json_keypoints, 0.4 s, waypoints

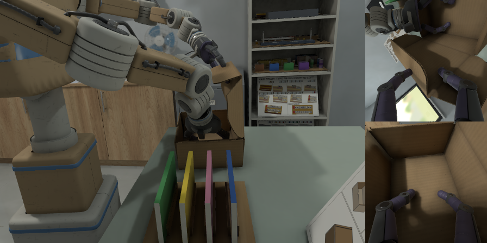R 448 -2 818, 14 63 -77, 98 -22 0, 47, tips 0 -32 146, 0 32 146. L 505 84 1003, 41 -77 -49, 20 60 -77, 53, tips 0 33 146, 0 -37 147. Base. Camera 419 -797 1169, -5 94 -33, 100 3 -7
{"right": {"points": [431.1, -77.1, 909.7, 414.7, 5.4, 817.8, 480.5, -9.1, 817.7], "thumb": [0.0, -31.8, 146.0], "index": [0.0, 32.2, 146.2]}, "left": {"points": [455.6, 175.6, 1062.7, 512.3, 105.8, 975.2, 497.4, 61.4, 1031.8], "thumb": [0.0, 33.3, 146.2], "index": [0.0, -36.8, 147.2]}, "base": [0.0, 0.0, 0.000]}

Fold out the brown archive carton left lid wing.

{"right": {"points": [429.7, -77.4, 900.1, 407.4, 5.1, 806.9, 485.1, -12.4, 806.8], "thumb": [0.0, -35.6, 147.0], "index": [0.0, 41.0, 147.7]}, "left": {"points": [456.1, 176.2, 1059.3, 510.6, 102.0, 977.4, 499.8, 67.9, 1020.1], "thumb": [0.0, 32.3, 145.2], "index": [0.0, -16.3, 143.1]}}
